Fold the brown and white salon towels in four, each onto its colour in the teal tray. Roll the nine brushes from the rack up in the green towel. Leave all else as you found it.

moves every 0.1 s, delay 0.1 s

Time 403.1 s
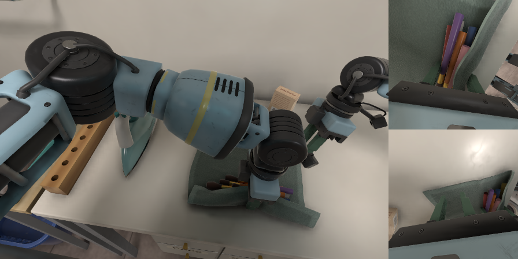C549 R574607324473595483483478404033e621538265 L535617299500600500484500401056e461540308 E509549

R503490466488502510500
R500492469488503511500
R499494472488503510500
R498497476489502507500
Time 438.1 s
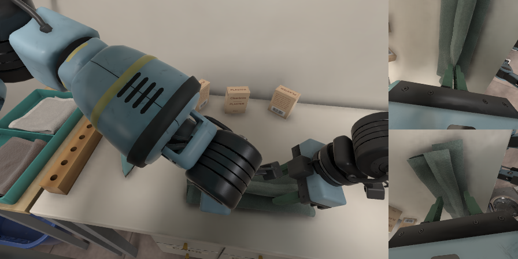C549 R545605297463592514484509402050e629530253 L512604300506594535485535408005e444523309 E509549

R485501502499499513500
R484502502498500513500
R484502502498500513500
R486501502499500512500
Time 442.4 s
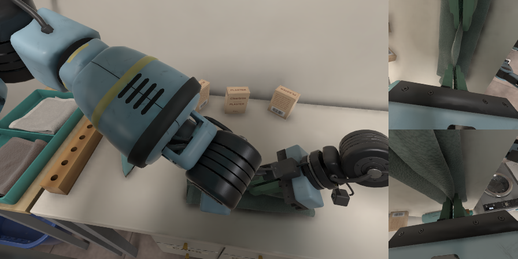C549 R534608298437577511484501401005e630540253 L512605300506594535485535408006e444523309 E509549

hold
hold
L500500500500500500513
L500499500
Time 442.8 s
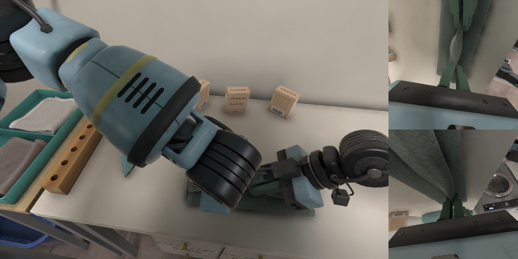C549 R534608298437577511484501401005e630540253 L512604300506594535485535408020e444523309 E509549

R500498501 L499495498500500500504
R500494503 L496489495
R500491506 L495484492500500500504
R501490507 L495483491
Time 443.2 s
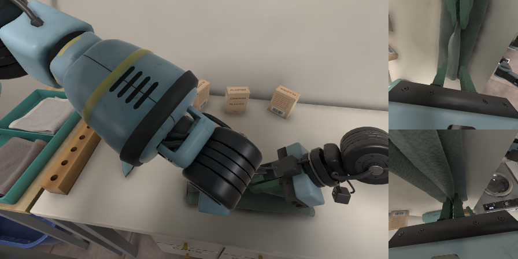C549 R534606299437577511484501401005e630540253 L511601298506594535485535408034e443522309 E509549

R501491508 L497488491498497498506
R501493507 L500495493496490495500
R501495507501500500500 L501500494494486493506
R501495507 L503501494494485492500
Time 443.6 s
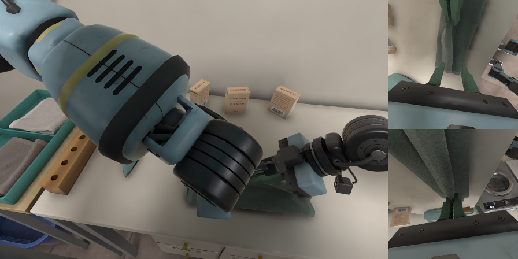C549 R534602302437577511484501401005e630539253 L510597295507595532496532405046e440519308 E509549

R501495506501500500500 L504501494494484491506
R501496506501500500500 L505501495493484491500
R501497506501500500500 L506501495493485492506
R500497505501500500500 L507501495494485492500e498505501
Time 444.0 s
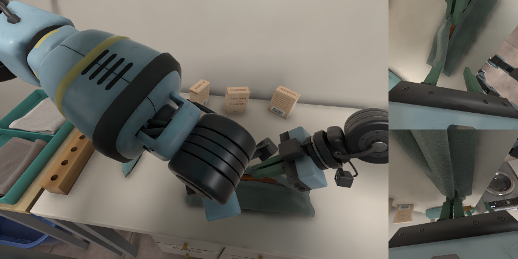C549 R535601305437576512484502401005e630538254 L512597293513596524522521405058e437523310 E509549

R501497505502500500500e499495501 L507501495494485492506
R501497505 L507501495494485491500
R501497505 L508501495494485491506
R500498505501500500500 L508501496494484492500
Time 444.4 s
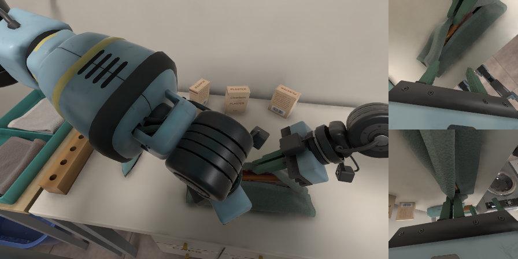C549 R535598307437576514484504401005e629536254 L515597290520596519545509411070e436526310 E509549

R500499505 L508501496496484493505
R501498504501500500500 L507502496499485495500
R501498504502500499500 L507503496502486497506
R501498504 L508503497504486498500e520497499
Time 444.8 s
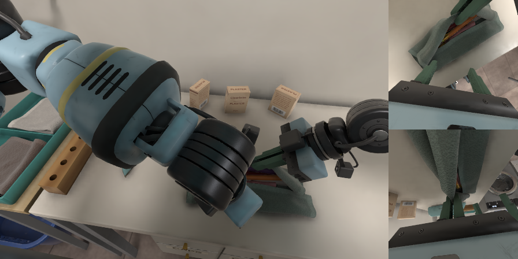C549 R535598308437576515484505401005e629536254 L518598288524595520565500424081e437529311 E509549

R501499504501500500500 L509503497504485498506e523497498
R501499504 L509504497503485498500e523500498
R501499503501500500500 L509507496503485498506e524503498
R501498504 L510506496503485498500
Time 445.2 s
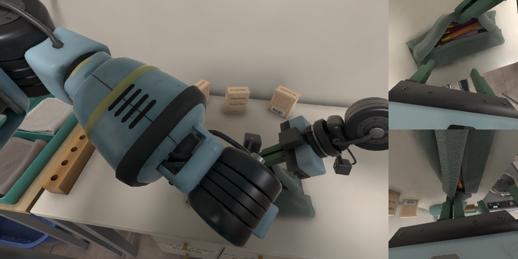C549 R536598310437576516484507402005e628536255 L522600287521593530580502440093e446530310 E509549

R501499503501500500500 L511506496503485498505
R500499503501500500500 L511507497504485498500
R501499503502500500500 L511508496504486498506
R501499503 L512508495503485498500
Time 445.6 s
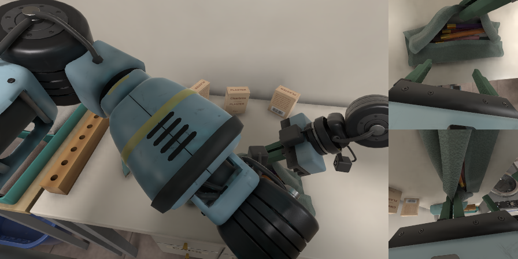C549 R536597312437576517484508402005e628536255 L527603285516591540592502460104e457532308 E509549

R501499503 L513508495503485498506
R500500503501500499500 L513508495503485498500
R500500502 L510506496503489498500
R500500501501500500500 L504503498502495499500
